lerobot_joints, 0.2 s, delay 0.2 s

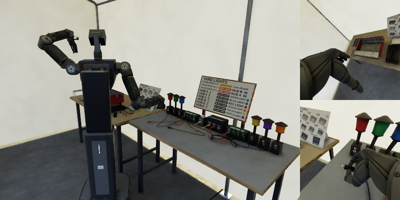R joints -31 16 47 100 59 -46 10, 296 -521 917, 42 35 -84, 64 -77 0, 3, tips 14 27 90, 17 47 92, 5 38 53, -8 36 47, -18 35 43. L joints -9 131 35 97 116 -70 30, 479 305 1465, 0 0 -100, -100 0 0, 81, tips 13 10 103, 18 -89 104, 3 -90 105, -11 -90 102, -24 -88 86. Torso joints 892. Base. Camera -1611 -324 1570, 96 -5 -28, -6 -100 0
{"right_j1.pos": -30.8, "right_j2.pos": 16.1, "right_j3.pos": 46.7, "right_j4.pos": 99.8, "right_j5.pos": 59.0, "right_j6.pos": -46.2, "right_j7.pos": 10.1, "right_grip.pos": 3, "right_thumb_x.pos": 13.7, "right_thumb_y.pos": 27.2, "right_thumb_z.pos": 90.1, "right_index_x.pos": 16.5, "right_index_y.pos": 47.1, "right_index_z.pos": 92.0, "right_middle_x.pos": 5.3, "right_middle_y.pos": 37.7, "right_middle_z.pos": 52.8, "right_ring_x.pos": -8.2, "right_ring_y.pos": 35.6, "right_ring_z.pos": 47.1, "right_little_x.pos": -18.5, "right_little_y.pos": 35.2, "right_little_z.pos": 42.6, "left_j1.pos": -8.6, "left_j2.pos": 130.7, "left_j3.pos": 34.6, "left_j4.pos": 97.3, "left_j5.pos": 116.3, "left_j6.pos": -70.0, "left_j7.pos": 29.6, "left_grip.pos": 100, "left_thumb_x.pos": 12.7, "left_thumb_y.pos": 10.4, "left_thumb_z.pos": 103.3, "left_index_x.pos": 17.7, "left_index_y.pos": -89.1, "left_index_z.pos": 104.2, "left_middle_x.pos": 3.3, "left_middle_y.pos": -89.5, "left_middle_z.pos": 105.2, "left_ring_x.pos": -10.6, "left_ring_y.pos": -90.1, "left_ring_z.pos": 102.1, "left_little_x.pos": -23.6, "left_little_y.pos": -87.9, "left_little_z.pos": 85.7, "t1.pos": 891.8, "forward.pos": 0.0, "left.pos": 0.0, "turn_left.pos": 0.0}

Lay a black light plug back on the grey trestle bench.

{"right_j1.pos": -30.4, "right_j2.pos": 16.0, "right_j3.pos": 46.5, "right_j4.pos": 100.2, "right_j5.pos": 58.1, "right_j6.pos": -46.4, "right_j7.pos": 10.8, "right_grip.pos": 0, "right_thumb_x.pos": 15.5, "right_thumb_y.pos": 36.2, "right_thumb_z.pos": 86.3, "right_index_x.pos": 17.3, "right_index_y.pos": 38.4, "right_index_z.pos": 87.1, "right_middle_x.pos": 5.3, "right_middle_y.pos": 37.8, "right_middle_z.pos": 52.8, "right_ring_x.pos": -8.3, "right_ring_y.pos": 35.7, "right_ring_z.pos": 46.9, "right_little_x.pos": -18.1, "right_little_y.pos": 34.8, "right_little_z.pos": 43.4, "left_j1.pos": -8.6, "left_j2.pos": 130.7, "left_j3.pos": 34.6, "left_j4.pos": 97.3, "left_j5.pos": 116.3, "left_j6.pos": -70.0, "left_j7.pos": 29.6, "left_grip.pos": 100, "left_thumb_x.pos": 12.7, "left_thumb_y.pos": 10.4, "left_thumb_z.pos": 103.3, "left_index_x.pos": 17.7, "left_index_y.pos": -89.1, "left_index_z.pos": 104.2, "left_middle_x.pos": 3.3, "left_middle_y.pos": -89.5, "left_middle_z.pos": 105.2, "left_ring_x.pos": -10.6, "left_ring_y.pos": -90.1, "left_ring_z.pos": 102.1, "left_little_x.pos": -23.6, "left_little_y.pos": -87.9, "left_little_z.pos": 85.7, "t1.pos": 891.8, "forward.pos": -0.1, "left.pos": -0.1, "turn_left.pos": 0.0}
